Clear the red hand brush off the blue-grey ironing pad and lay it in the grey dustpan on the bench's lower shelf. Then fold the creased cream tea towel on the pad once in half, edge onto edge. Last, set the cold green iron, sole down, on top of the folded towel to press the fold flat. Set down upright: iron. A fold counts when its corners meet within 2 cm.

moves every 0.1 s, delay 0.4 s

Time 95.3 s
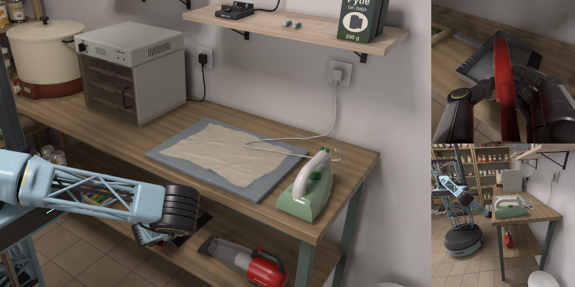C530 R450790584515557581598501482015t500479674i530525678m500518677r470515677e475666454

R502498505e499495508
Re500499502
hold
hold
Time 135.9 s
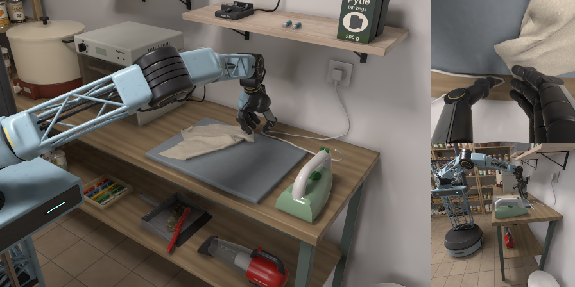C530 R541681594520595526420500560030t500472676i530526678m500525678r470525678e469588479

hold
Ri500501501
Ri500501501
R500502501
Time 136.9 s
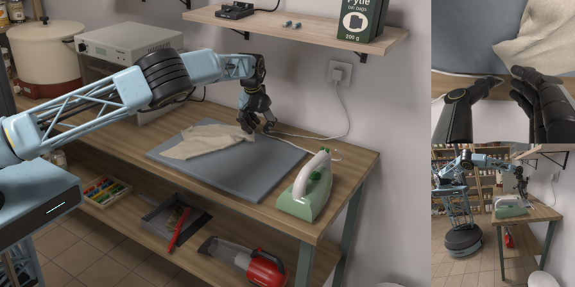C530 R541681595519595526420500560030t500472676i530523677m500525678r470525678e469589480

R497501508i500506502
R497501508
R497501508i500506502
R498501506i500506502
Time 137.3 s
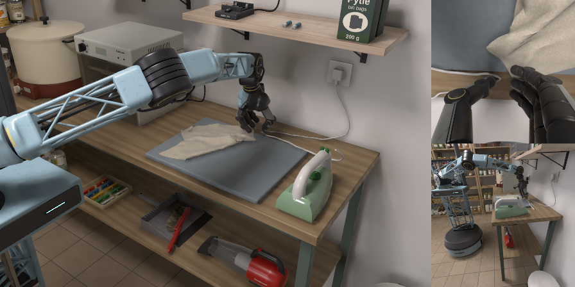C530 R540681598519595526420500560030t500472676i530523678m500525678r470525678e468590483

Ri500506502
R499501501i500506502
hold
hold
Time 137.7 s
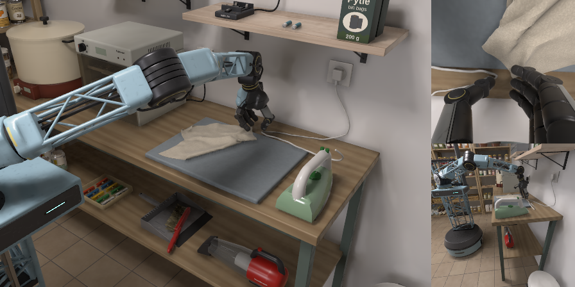C530 R539681601519595526420500560030t500472676i530524678m500525678r470525678e468591485

R492491497503502498500t500498500i500509501m500503500r500503500
R484482494506504497500
R471479491507509499500i500504500r500502500
R459486489506514503500i500497499m500501500
R452493491505517506500
R451495490505518506500i500496499
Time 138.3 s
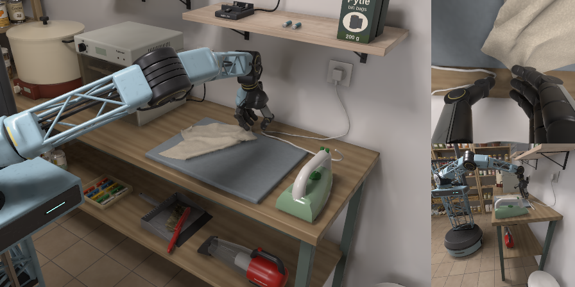C530 R538680601520594527420500560031t500472676i530528679m500526678r470526678e467589484

R450494489503518506500e479462496
R449495489501518505500e476464502
R452497489499517505500
R456497489498516504500
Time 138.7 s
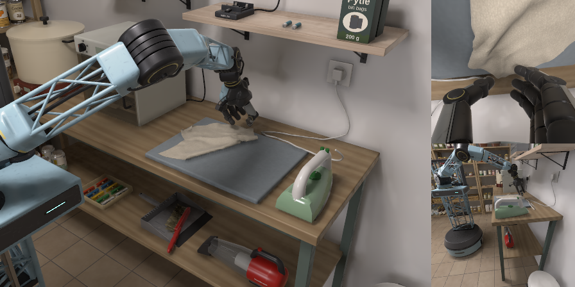C530 R523674598524592531433493574035t500470676i530530679m500528678r470528678e463571476

R461497491498514503500
R467498492498512503500
R474498494498510503500
R480498495498508502500
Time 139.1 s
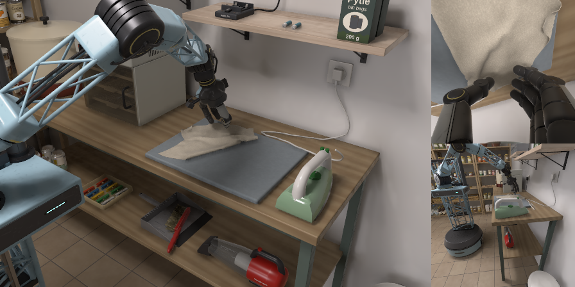C530 R503673593526592528455486588035t500470676i530528678m500528678r470528678e452555476

R488499498
hold
R501500499500500501500
hold
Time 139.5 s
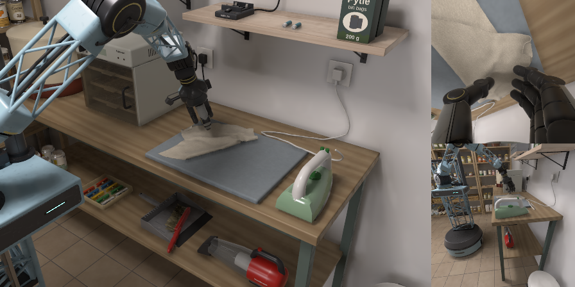C530 R490672590527594522470487595035t500470676i530528678m500528678r470528678e443546480

R500499500
hold
hold
R499500500
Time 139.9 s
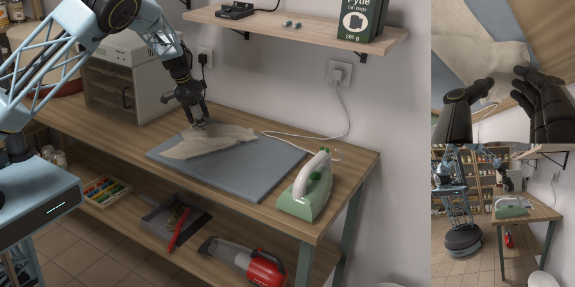C530 R486672589527594519476487596035t500470676i530528678m500528678r470528678e442545481

hold
hold
hold
R498507504
R497515508
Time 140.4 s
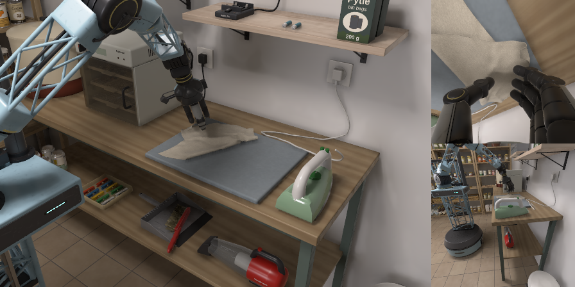C530 R486672589527594519476487596035t500470676i530528678m500528678r470528678e442545481

R496520510
R496518508
R495514507
R497512506
R498507503
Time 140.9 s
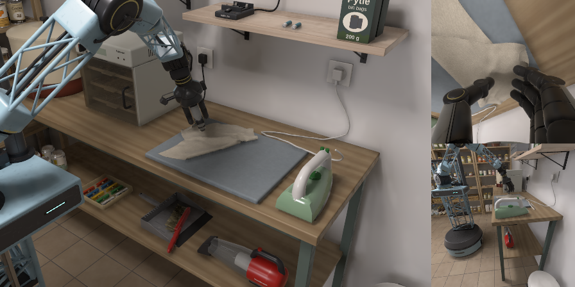C530 R485675591527594519476487596035t500470676i530528678m500528678r470528678e442546483

hold
hold
R500500500
hold
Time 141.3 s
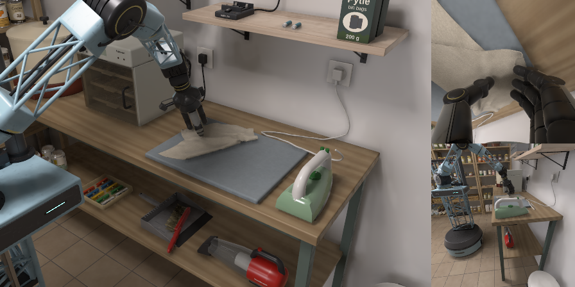C530 R484681594527595519476487596035t500470676i530528678m500528678r470528678e443550488

hold
hold
hold
R500500500
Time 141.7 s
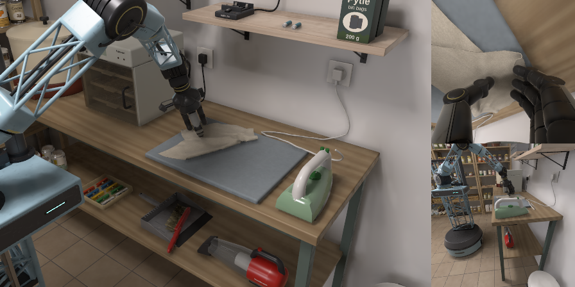C530 R483682594527594519476487596035t500470676i530528678m500528678r470528678e443550488

R501502500
hold
R501503500
hold
Ri500501501
hold
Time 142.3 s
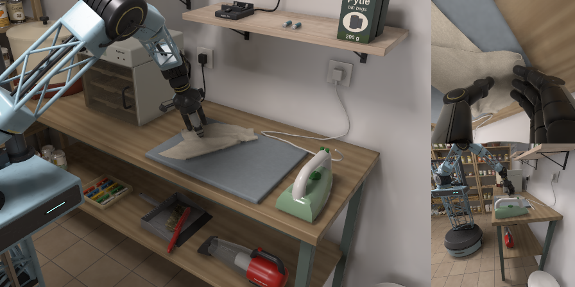C530 R483682594526594519476487596035t500470676i530527678m500528678r470528678e443551488

hold
R501503500500500500500
R501504499502500502500i500502501
R501505499504501502500
Ri500502501
R500504500501500501500
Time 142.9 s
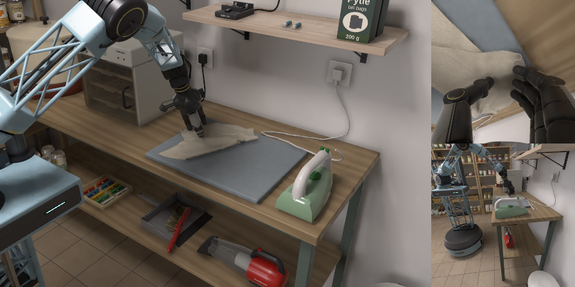C530 R483682595526595520475487596035t500470676i530527677m500528678r470528678e444551488

Rt500498501i500500501
Ri500499500
hold
hold
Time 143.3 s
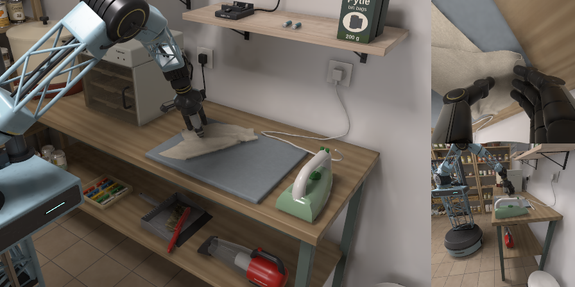C530 R484682594524594522476483596034t500471675i530529678m500528678r470528678e445551486

Rt500498502
R500505501500500499500t500497502i500500499
R500506501498500498500
R500507501498500498500
hold
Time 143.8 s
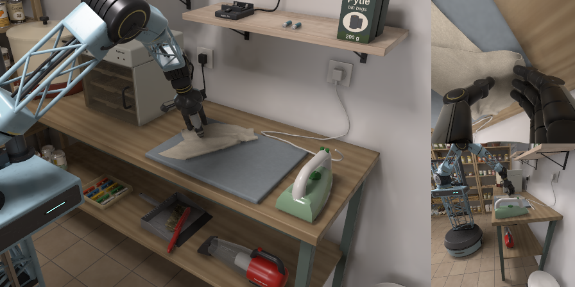C530 R484682594524595522476483596034t500471675i530528679m500528678r470528678e445551486

Rt500497501i500500501
hold
hold
R500506500t500494501i500503501m500503500r500503500
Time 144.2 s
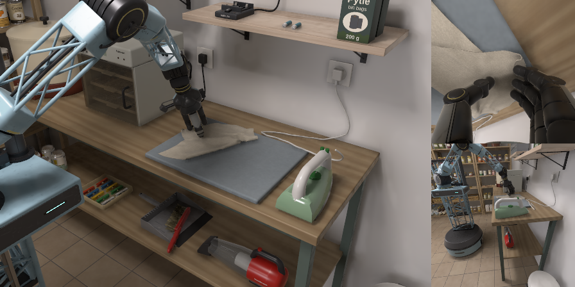C530 R484682594526595520476486596034t500470676i530528678m500528678r470528678e444551488

R499506501499498499500t500489501i500507501m500506500r500506500
R499506502499496498500t500484501i500512501m500509500r500509500
R498506503499495498500t500480500i500517501m500510500r500510500
R498507502499496499500t500480500i500518501
R498507502499496499500t500482500i500515501
R498506502499497499500t500485500i500511500r500502500
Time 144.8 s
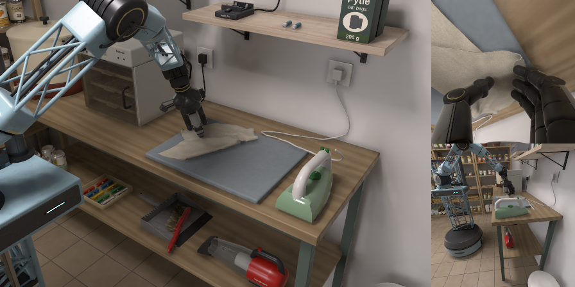C530 R484682595526595520475487596038t500469676i530528677m500530678r470530678e444551488

R499506501499497500500t500488501
R498507502499497500500t500498501i500503501m500499500r500499500
R499507501t500508500i500496500m500497499r500496499
R499507501500498500500t500515499i500492500m500494499r500493499
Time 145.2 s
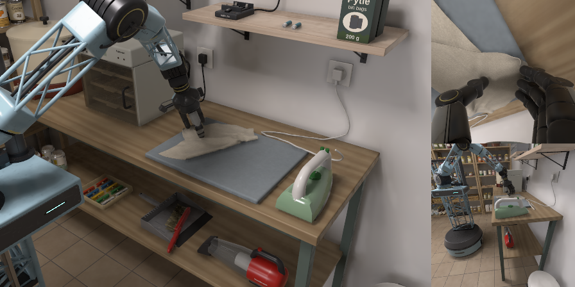C530 R483682596526594520469489594060t500457675i530543678m500540678r470540678e444551489

Rt500521497i500489500m500491499r500491499
Rt500516498m500493499
Rt500508499i500491500m500495500r500495500
Rt500499501r500498500
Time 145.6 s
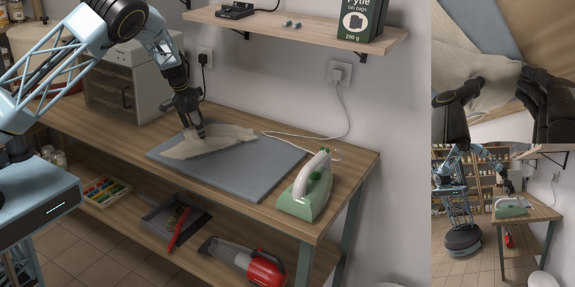C530 R482682597526595519466490593065t500451675i530545677m500539678r470539678e444552490

Rt500493502i500494501m500501501r500501501
Rm500501501r500501501
hold
hold
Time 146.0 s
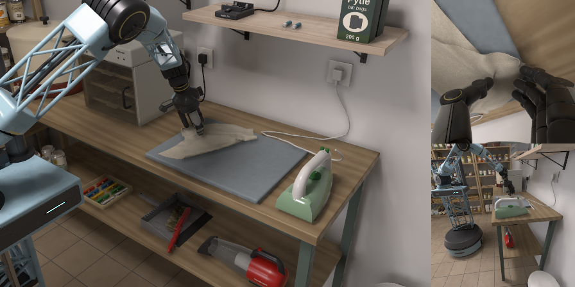C530 R482683598525594521465488593038t500469673i530541677m500531677r470531677e445553489

hold
R500497498
R500488498
R500481499
R499481499t500497501i500501500m500506500r500507500
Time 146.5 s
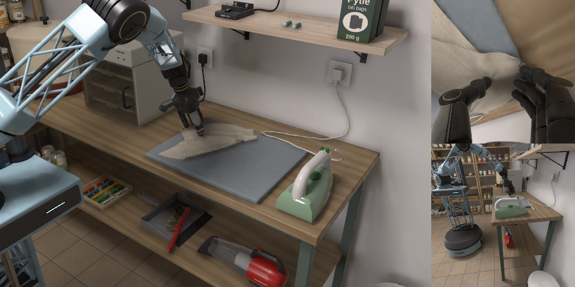C530 R482683598525594521465488593044t500464675i530541678m500532678r470531678e445553489

R499489500500500499500t500494501i500505500m500509500r500509500
hold
R500500500t500496500
Rr500502500
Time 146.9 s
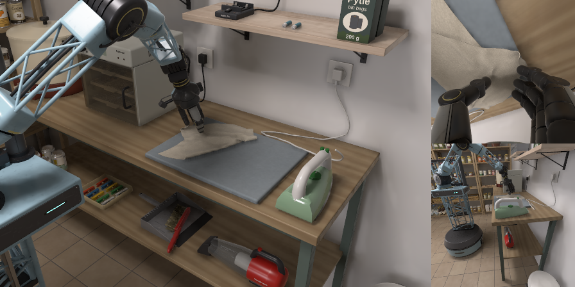C530 R482677597526595520464490593046t500463675i530536678m500532678r470531678e443550488

hold
hold
R497500501499496501500t500504500i500496500m500497500r500496500
R494500503499491503500t500505500i500495500m500495500r500495500
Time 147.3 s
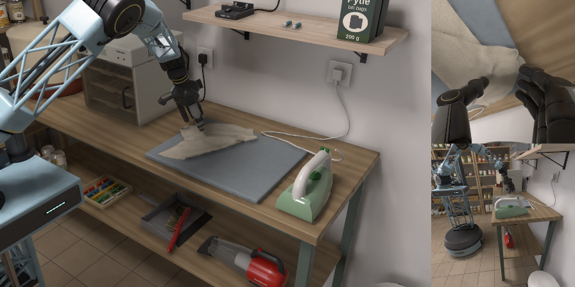C530 R482676597526594520464490593059t500458676i530540678m500540678r470540678e442549487

R493500505498487504500t500505500i500495500r500495500
R492499506498485504500t500505500i500495500m500495500r500495500
R490500507498483505500i500498500m500499500r500498500
R490500507498483505500t500508498i500496499m500497499r500496499
R491500507498482505500t500501500i500499500m500499500r500499500
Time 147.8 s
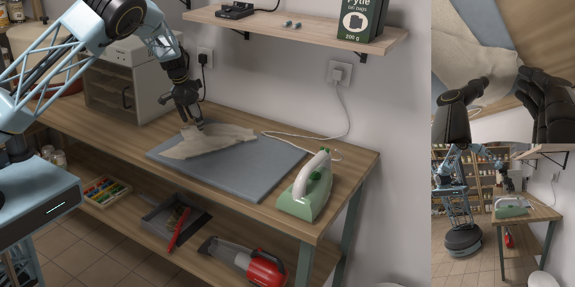C530 R481676598523595521459490591056t500459676i530538678m500539678r470538678e444550486

R490500508498482505500t500501500m500498500
R491501507497483505500
R491502507498485505500t500499500
R493508505499489503500e512520503
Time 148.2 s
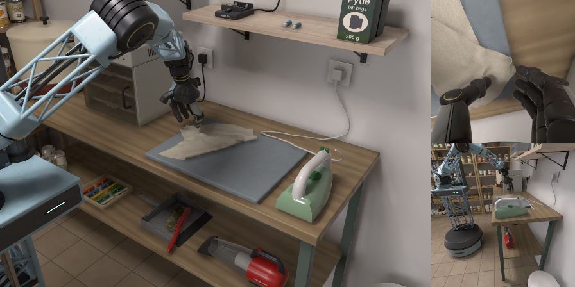C530 R477676601512597522440490579047t500464676i530534678m500535678r470534678e450556484

R496514503499494502500
R496515503
R494512504
R492506505
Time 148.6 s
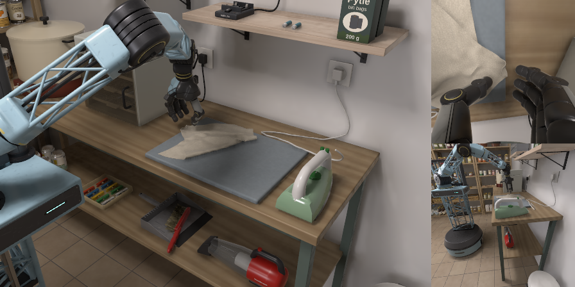C530 R473676604500598520423487562044t500465676i530533678m500533678r470533678e456565483

R491502505
R490500506
R491500505
R495500504
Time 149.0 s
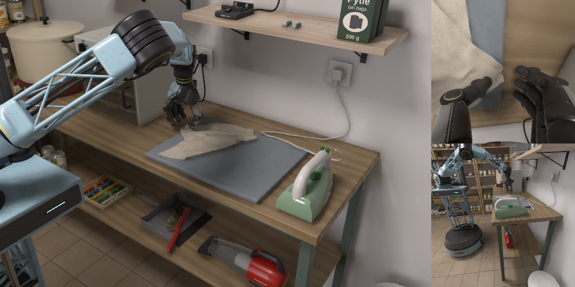C530 R471681605497598519420486558045t500465676i530533678m500533678r470533678e458570486

hold
hold
hold
R499500499498500499500t500503500i500496500m500497500r500496500
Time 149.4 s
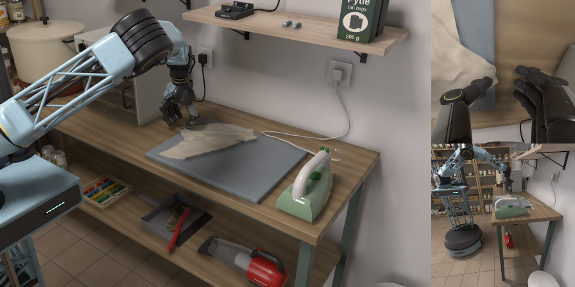C530 R467682608497598519420487558045t500465676i530533678m500533678r470533678e457570488

R500501499497500497500t500505500i500495500m500496500r500495500
R501501499496500497500i500495500m500496500r500495500
R502501498496501497500t500505500i500495500m500496500r500495500
R502501498495501497500t500505500i500495500m500496500r500495500
R501501499495500496500t500505500i500495500m500496500r500495500
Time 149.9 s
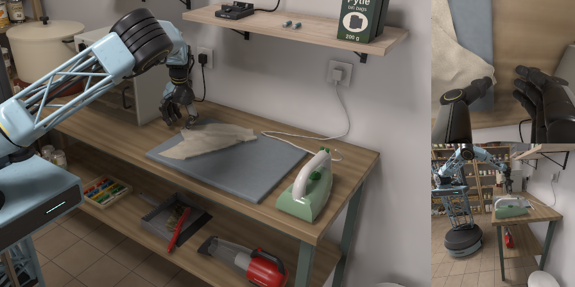C530 R467682608498598518420487558044t500465676i530533678m500532678r470532678e457570489

R502501500496500496500t500505500i500495500m500496500r500495500
R502501499496501496500t500505500i500495500m500496500r500495500
R502500499495501497500t500505500i500495500m500496500r500495500
R501500499495501497500t500504500i500495500m500496500r500495500
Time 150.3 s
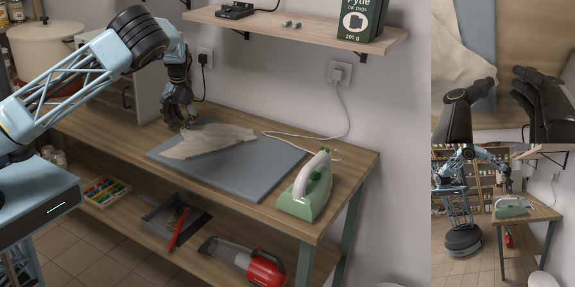C530 R467683608502599512420494559033t500471676i530526678m500527678r470526678e454569493

R502501498496500496500t500504500i500495500m500496500r500495500
R502500498496500496500t500504500i500495500m500496500r500495500
R502499498t500504500i500495500m500496500r500495500
R502500498t500504500i500495500m500496500r500495500
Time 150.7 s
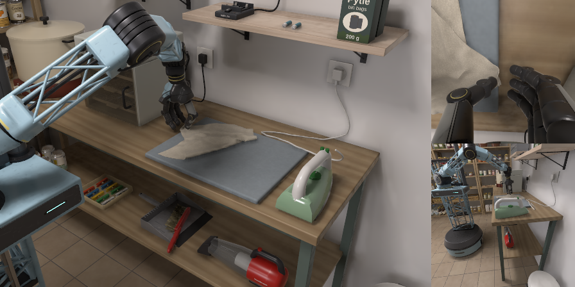C530 R468683607507600506420502560023t500476676i530521678m500523678r470520678e451568497

R503500497t500504500i500495500m500496500r500495500
R502499498t500504500i500495500m500496500r500495500
R502500499t500504500i500495500m500496500r500494500
R501500499t500504500i500494500m500496500r500494500
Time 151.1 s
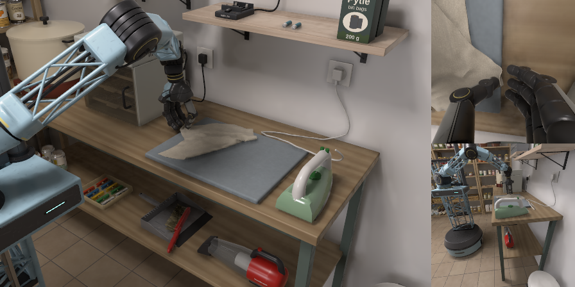C530 R469683607511599501420509560014t500481676i530515678m500518678r470515678e449568501

Rt500504500i500494499m500496500r500494499
Rt500504500m500496500
R500498500t500504500i500497500m500495500r500497500
R500497499t500505500m500495500
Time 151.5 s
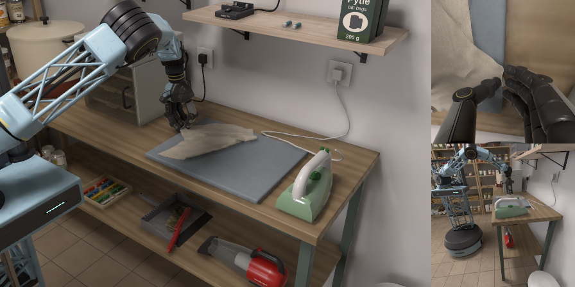C530 R470683606511599500420509560005t500485676i530509678m500514678r470509678e449568500

R501495499m500494499
R501495498t500503499m500497499
R501497499t500510495i500495498m500492497r500496498
Rt500518491i500491496m500488495r500492496
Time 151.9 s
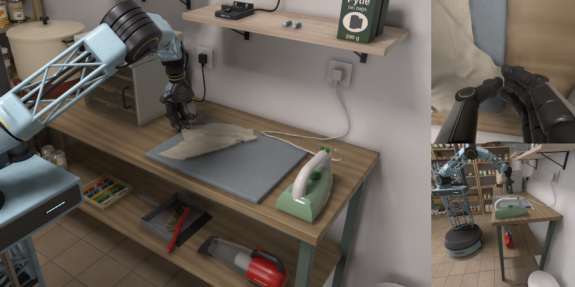C530 R470683606511599500420509560000t500488676i530504678m500511679r470503678e449568500

Rt500523488i500489495m500485494r500490495
hold
Ri500496498
hold
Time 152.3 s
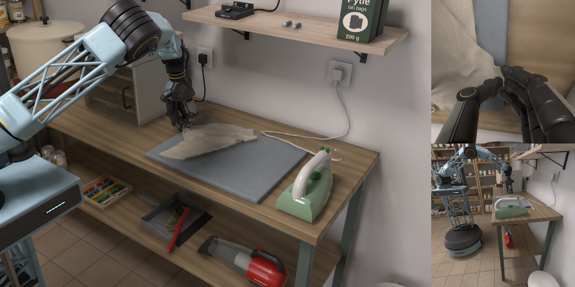C530 R471682605511599501420509560000t500488677i530502678m500511679r470502678e449567499

hold
R500497499
R501494499
R502492498
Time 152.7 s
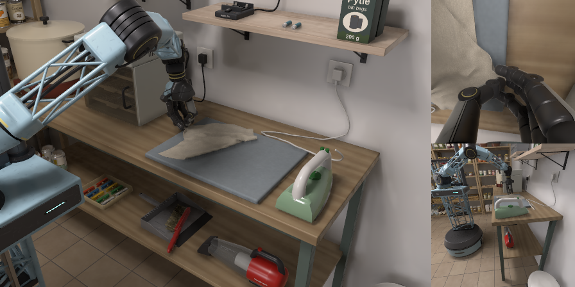C530 R471682605511599501420509560000t500494675i530492673m500514680r470493673e449567499

R502492498
R501494499
hold
R500499500
hold
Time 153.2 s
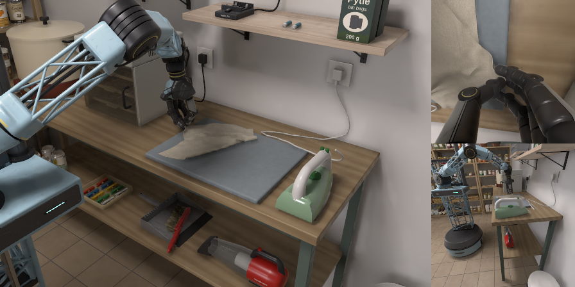C530 R471680605511599501420509560000t500494675i530492673m500514680r470492673e449566499

R500499499
R501498493498498499500
R503496482494494497500e500495495
R504494474492491495500
R504493470492490495500
